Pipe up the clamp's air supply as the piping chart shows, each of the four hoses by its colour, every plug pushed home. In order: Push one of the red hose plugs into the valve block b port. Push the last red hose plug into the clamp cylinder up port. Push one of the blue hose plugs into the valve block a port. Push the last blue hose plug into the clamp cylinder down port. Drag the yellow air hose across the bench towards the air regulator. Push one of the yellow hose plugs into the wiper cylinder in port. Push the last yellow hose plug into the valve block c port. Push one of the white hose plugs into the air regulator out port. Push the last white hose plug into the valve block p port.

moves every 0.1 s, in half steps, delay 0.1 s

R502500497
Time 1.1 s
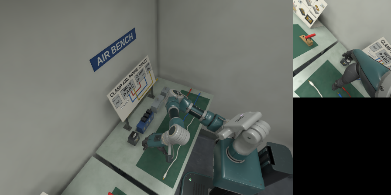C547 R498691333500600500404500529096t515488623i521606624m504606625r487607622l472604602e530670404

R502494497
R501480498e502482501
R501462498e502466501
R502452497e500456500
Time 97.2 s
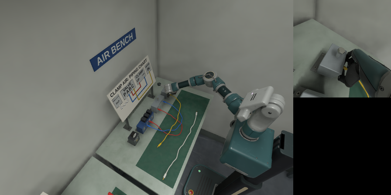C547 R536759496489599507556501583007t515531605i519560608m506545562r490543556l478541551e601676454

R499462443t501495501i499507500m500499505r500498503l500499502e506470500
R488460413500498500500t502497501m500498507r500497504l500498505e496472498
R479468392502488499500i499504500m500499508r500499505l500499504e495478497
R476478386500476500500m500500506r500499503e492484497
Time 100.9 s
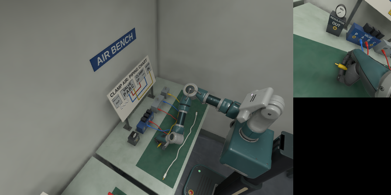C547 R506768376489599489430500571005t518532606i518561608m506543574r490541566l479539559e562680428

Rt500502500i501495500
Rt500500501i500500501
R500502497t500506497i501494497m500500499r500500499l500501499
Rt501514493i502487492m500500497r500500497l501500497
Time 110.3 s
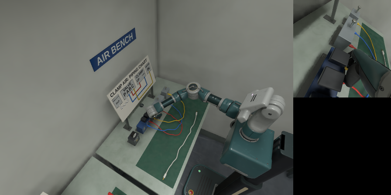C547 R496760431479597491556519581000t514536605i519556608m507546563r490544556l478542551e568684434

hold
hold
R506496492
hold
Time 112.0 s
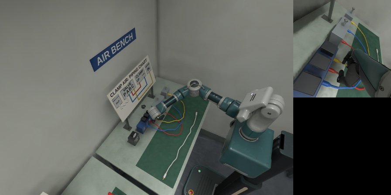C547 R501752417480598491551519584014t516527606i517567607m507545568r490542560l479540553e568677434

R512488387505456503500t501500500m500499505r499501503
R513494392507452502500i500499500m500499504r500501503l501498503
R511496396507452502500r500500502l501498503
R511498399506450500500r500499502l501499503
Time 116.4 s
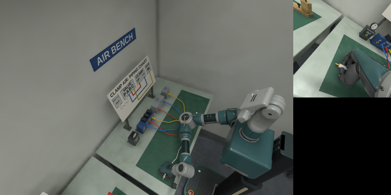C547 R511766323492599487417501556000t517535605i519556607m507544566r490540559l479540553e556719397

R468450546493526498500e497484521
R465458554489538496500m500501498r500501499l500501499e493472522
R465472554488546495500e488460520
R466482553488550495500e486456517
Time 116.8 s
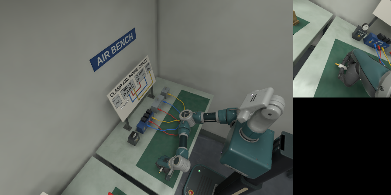C547 R505758333491598483430506571000t517535605i519556607m507544563r490542556l478542551e555713401

R469488550486550496500e486458515
R471490549487550498500e488458513
R471490546488552495500e489462509
R471494546488552495500e492472507
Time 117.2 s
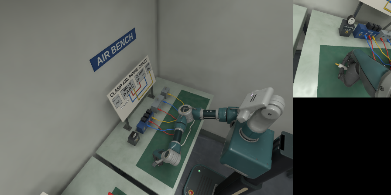C547 R497755343486596478461515591000t517535605i519556607m507545563r490542556l478542551e552705404

R472496545486550496500e494476508
R474496546486550496500e497478508
R474496546488550495500e497476508
R475500548488550495500e497478505
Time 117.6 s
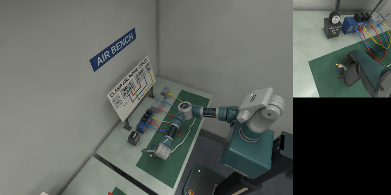C547 R491754353480595474497526597000t517536605i519556607m507545563r490542556l478542551e552700406

R474502549486550496500e498480507
R472504553486550496500e500488506
R470508554486548496500e498490504
R466514553489544496500e495488497
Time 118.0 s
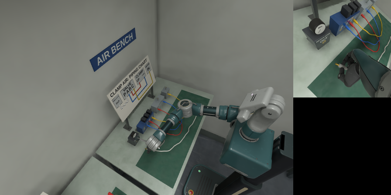C547 R485755364474593473533535588000t517536605i519556607m507545563r490542556l478542551e551697407

R462518548490538498500e494494487
R462518538493522498500e490502477
R462516530497510500500e489502472
R470510520500502500500e489500475
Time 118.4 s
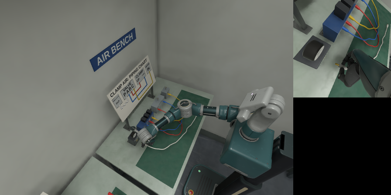C547 R476759374470592473552539576000t517536605i519556607m507545563r490542556l478542551e550696403

R481504511
R493500504
hold
hold
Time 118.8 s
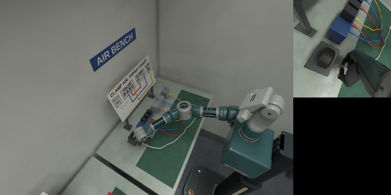C547 R472760376470592473552539576000t517536605i519556607m507545563r490542556l478542551e549696401

hold
R495500504501496502500
R491500508503494503500
R491498508
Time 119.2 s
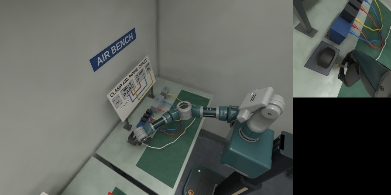C547 R472760377470592473551539577000t517536605i519556607m507545563r490542556l478542551e549696401

R491498508501498502500
R491498505
R493500504
R493500504
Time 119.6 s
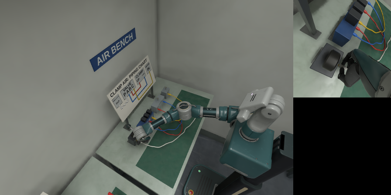C547 R469760378469591474549539578000t517536605i519556607m507545563r490542556l478542551e548695399

R493498504
R494498502
hold
hold
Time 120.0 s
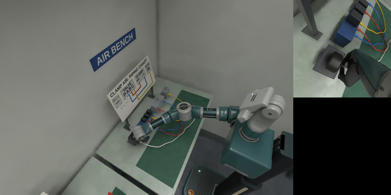C547 R468760379469591474549539578000t517536605i519556607m507545563r490542556l478542551e548695398

hold
R495500504
R488500508t504517491i504482487r499501499
R484498511
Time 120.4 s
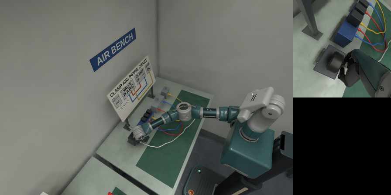C547 R468760379469591473549539578000t516536605i519557607m507545563r490542556l478542551e547695397

R480498514
R480498514
R484498511
R484498511t505517490i504482488
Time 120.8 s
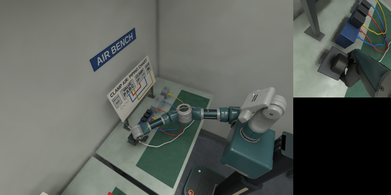C547 R466760380470591473549539578000t514536605i519557607m507545563r489543556l478542551e546694394

hold
hold
hold
R495500507
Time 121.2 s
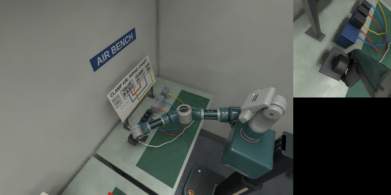C547 R465760380469591474549539578000t513536604i519557608m507545563r489543556l478542551e546694393

R503500503
R509500498
R512500495
R510500497
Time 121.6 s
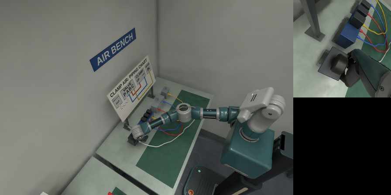C547 R466760380469591474549539578000t515536605i519556608m507545563r489543556l478542551e547694397

hold
hold
R506500498t502509495i502490494
R504500499t499500500i500499500
Rt500499500i500501500
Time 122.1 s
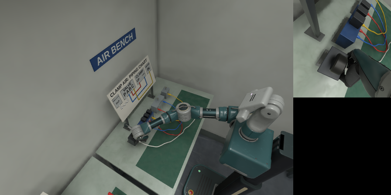C547 R466760380469591474549539578001t515535605i519557608m507545563r489543556l478542551e547694397

Rt500498500i500501500
Rt500498500i500501499
R506500500t500497500i500502499
R515488503t500497500i500503500
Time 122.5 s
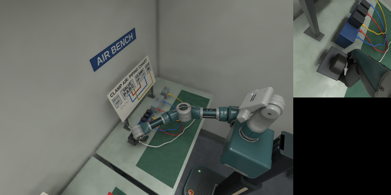C547 R467760380469591474549539578005t516532606i519559607m507545563r489543556l478542551e547694397

R531476508t500497500
R558464524t500494500i499507500m500499505r500499504l500498504
R585460538500502500500t501497500m500499506r500499503l500499503
R603466546500514497500m499500507r500498506l501498506
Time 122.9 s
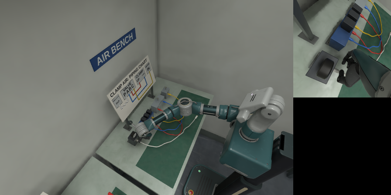C547 R478754385469591474549539578013t516526606i518565607m507544567r490542559l478541553e554693413

R608478547501528492500m499500506l500500503
R604486545501536489500t501500501m500500505l500500503e551482572
R599492542502542487500t501500501r500500502l500500502e545460562
R596494541502544487500m500500502r500500502e541450554
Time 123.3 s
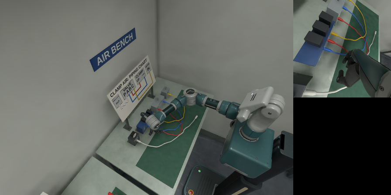C547 R499750395468593483568535564014t517527606i518567607m506544573r490540563l478540557e565688430

R596496539501546486500e540454547
R592496537501548486500r500500502l501500501e542464543
R588498535503548485500e544482539
R584500536503548485500l500499501e543484535
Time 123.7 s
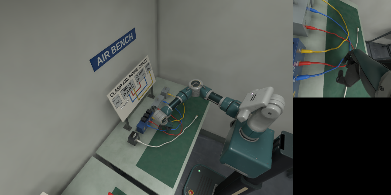C547 R519750404473596494588527538013t517527607i518567607m506544574r490540565l479540559e574681440

R582500538503550485500l500499501
R582502538502550487500
R584504536502550487500e561494537
R584502536502550487500
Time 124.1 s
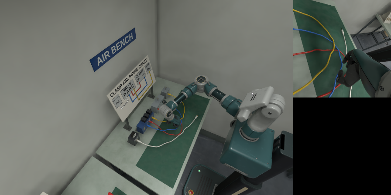C547 R537751413482598504598518504013t517527607i518567607m506544574r490540566l478539560e586679448

R584502536503548485500
R585506538503548485500
R586508539502548487500
R588508541502546487500
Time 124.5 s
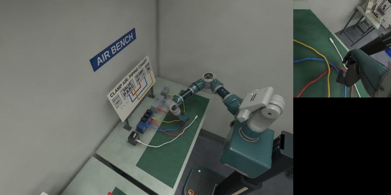C547 R555752422494599510595509470013t517527607i518567607m506544574r490540566l478539560e602680454

R590512541502544487500
R593516541502542487500
R593520541504540489500
R586528539502534490500e586502505
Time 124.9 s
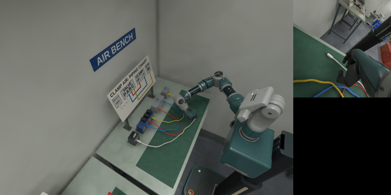C547 R575755431506599512582502442013t517527607i518567607m506544574r490540566l478539560e622681458

R573532533502526493500
R547532521502514496500
R523526509
R507516502
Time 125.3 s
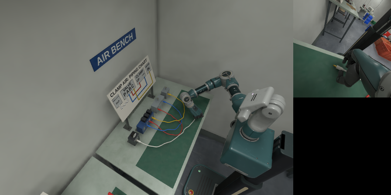C547 R586762436510599512574500433013t517527607i518567607m506544574r490540566l478539560e631682458

hold
hold
hold
R500506494
R501516492
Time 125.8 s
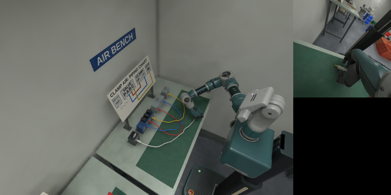C547 R586763436510599512574500433013t517527607i518567607m506544574r490540566l478539560e631683458

R501524492500498500500
R499526493t500503500i500498501
R500520494t500505500i500495501
R502512496i500495500
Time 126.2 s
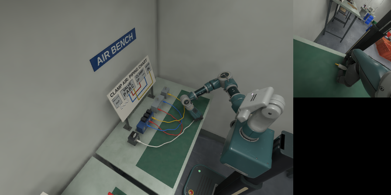C547 R586768435510599512575500434010t517529607i518565608m506544574r490540566l478539560e629685458

R502506496t500503500i500494500
Ri501494500
Rt500502500
Rt500502500i501495500
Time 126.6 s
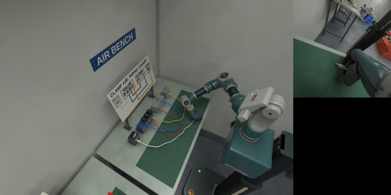C547 R586768435510599512575500433004t518532606i518558608m506544574r490540566l478539560e629685458

Rt500499500i500499500
Rt501506497i501493496m500500499r500500499l500500499
Rt502514492i503487491m500500497r500500497l501500497
Rt503519489i504483488
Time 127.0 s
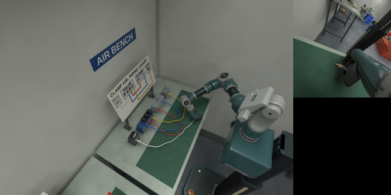C547 R586769435510599512575500433001t518534605i519556607m506544573r490540564l479539558e629685458

Rt502517490m500500497r500500497l501501497
Rt502518490i504482489m500500497r500500497l501501497
Rt502518491m500500497
Rt501516492i503483491m500500497r500501497l500500498
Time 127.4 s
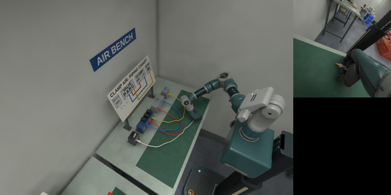C547 R586769435510599512575500434000t518535605i519556607m506544569r490540561l479540555e629685458

R499498498t502518490i504482489m500500497l500500498
R493484495i504482488m500500497r500501497l500500498
R482468492m500500497l500501498
R453454479500492500500m500500497r500501498
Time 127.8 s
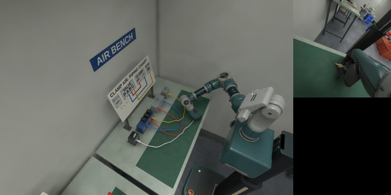C547 R585766434510599512575500433000t518535605i519556608m506544565r490541558l479540552e629684458

R423452469500484500500t502516491i504483489m500501498l500501499
R405460463500470500500t502512494i503487492m500501498r500501498l500501499e396486492
R402472460500458500500t501507496i502491495l500501499
R408480460500450500500m500501499r500501499
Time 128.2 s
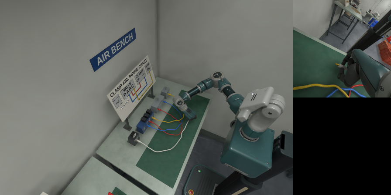C547 R566757428508599513587500450001t518535606i519556608m506545562r490542556l478542551e609682456

R413486463500448500500
R418488465498448501500e395480461
R420490465498446501500e401476455
R423492466500446500500
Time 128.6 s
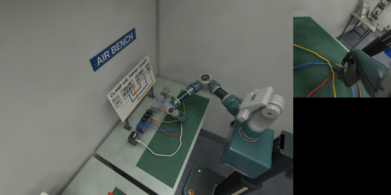C547 R548755421502599514599500486001t518535606i519556608m506546562r490543555l478542551e587679448

R426494466500446500500
R426494466500446500500
R426496463498444501500
R428496462498446501500
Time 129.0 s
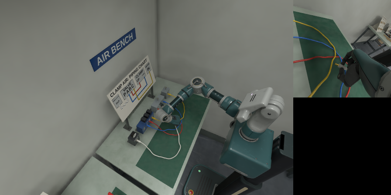C547 R532754414497599513597499526001t518535606i519556608m506546562r490543555l478542551e572678438

R425498462501446502500t501510495i501489493m500500501
R422500461501446502500t501509496i501490494
R420504458498446501500t501510495i501489493
R415506457498448501500t502512494i503488492
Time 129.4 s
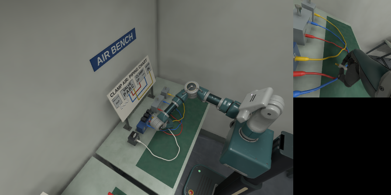C547 R515754406492599510579500561001t518534606i519556608m506546563r490543555l478542551e561677426

R411510455500452500500t502514492i503486491
R409516462501460502500t502516491i503484490
R411520473500472503500t503518490i504483488
R425518493500486503500t503518489i504482487e479558454
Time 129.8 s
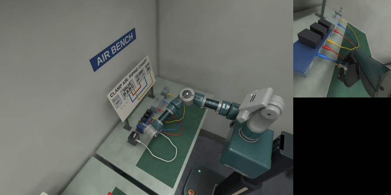C547 R496757398490599508558500581001t518535606i519556607m506546563r490543555l478542551e551680412

R443518507e491568468
R465516514e496550477
R479508513e497524484
Rt502516491i503483489e498512494
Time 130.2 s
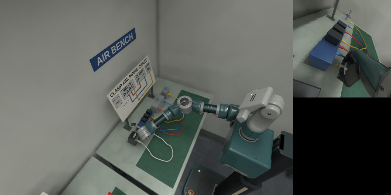C547 R487760400490599507557500582001t518535605i519556607m506546563r490543555l478542551e550690406

R498500501t501512494i502487492m500500499r499501499
Rt501507497i501491495
Rr500501500
hold
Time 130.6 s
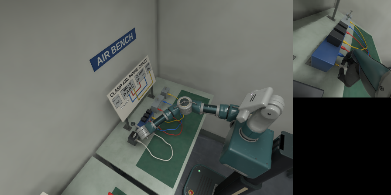C547 R486760400489599507557500582001t518534606i519556608m506546562r490543555l478542550e550690407

hold
hold
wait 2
Re500510497
R499498498
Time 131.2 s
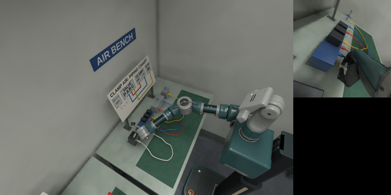C547 R486760400489599507557500582001t518534606i519556608m506546562r490544555l478542550e550691407

Re502514496
hold
hold
hold
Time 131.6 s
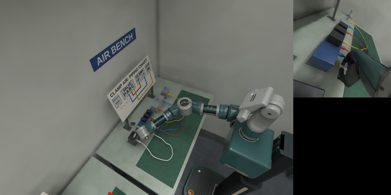C547 R486760400489599507557500582001t518534606i519556608m506546562r490544555l478542550e550692406

hold
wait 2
R498498501
R494498505
R492498507
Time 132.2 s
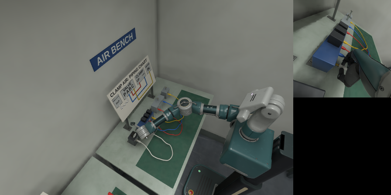C547 R485760401489599507557500582002t518534606i519556608m506546562r490544555l478542550e550692406

R493498504
R493498504
R493498504
R493498504
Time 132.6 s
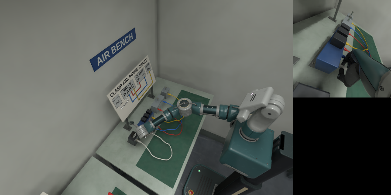C547 R483760402489599507557500582001t518534606i519556608m506546562r490544555l478542550e549692404

R493498504
R494500502500498500500t502510495i502490494m500500501
Rt502512493i503488492
R500500500500500500500t502514492i503486491
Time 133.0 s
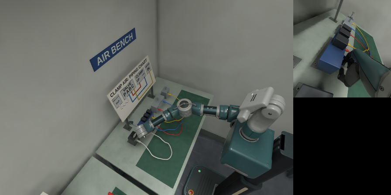C547 R482760403489599507556500583001t517534606i519556608m506545562r490544555l478542550e549692403

Rt503516491i504484490
R500498500t503519489i504482487
R494498502
R490498506t503520489i504481487
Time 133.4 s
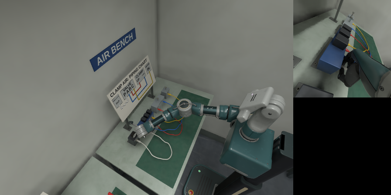C547 R482760403489599507556500583001t517535605i519556608m506546563r490544555l478542550e549692403

R485498510
R481498511
R481498511
R485498510e495508485
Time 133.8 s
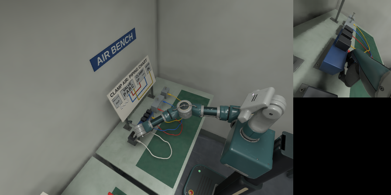C547 R480760404490599507557500582000t514536605i519556608m506546563r490544555l478542550e548693400

R485496510e498510489
Re498508489
R487498509
R491498508
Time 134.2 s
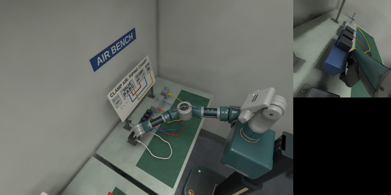C547 R479760404489599507557500582000t512536605i519556608m506546563r490544555l478542550e548694399

R497498503
R504498499
R510500497
R515500493
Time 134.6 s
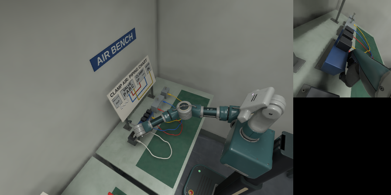C547 R480760404489599507556500583000t514536605i519556608m506546563r490544555l478542550e548694401

hold
hold
hold
Rt502510495i502489494
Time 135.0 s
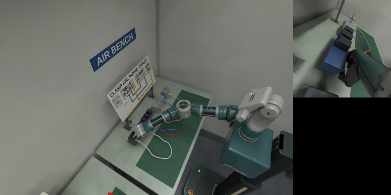C547 R480760404489599507556500583000t515535606i519556608m506546563r490544555l478542550e549694402

R505500496t499500500i500499500
Rt500499500i499501500
R503500497t499499499i497501499
Rt500498499i499502499
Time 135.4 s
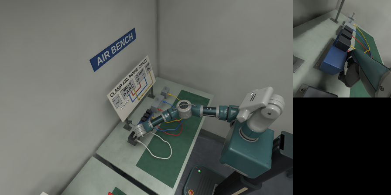C547 R481760404489599507556500583003t515534606i519557609m506546563r490544555l478542550e549694402

R506498498t500500499i500499499
R512486492t500495502i499506500m500500501r500499501l500500501
R519466489t501492502i498511500m500499505r500498504l500498504
R537440479m500498507r500497505l501497504
